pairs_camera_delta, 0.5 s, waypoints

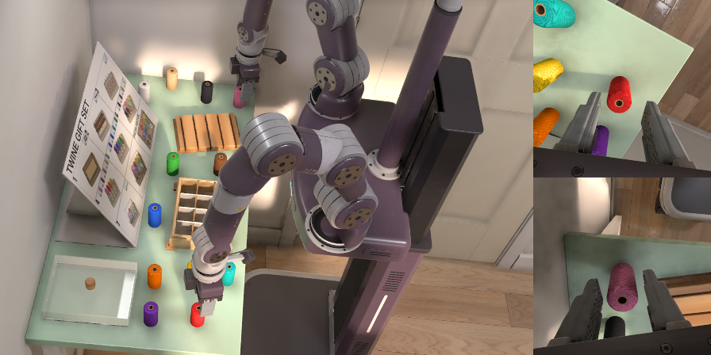R -65 -244 2070, -13 61 78, 23 78 -58, 46. L -135 264 1601, -13 62 77, 23 78 -58, 46. Base. Camera 1522, 13 -62 -77

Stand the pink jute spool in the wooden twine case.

R: position x=+1 y=-5 z=-6 grip=-46 | L: position x=+0 y=+0 z=+0
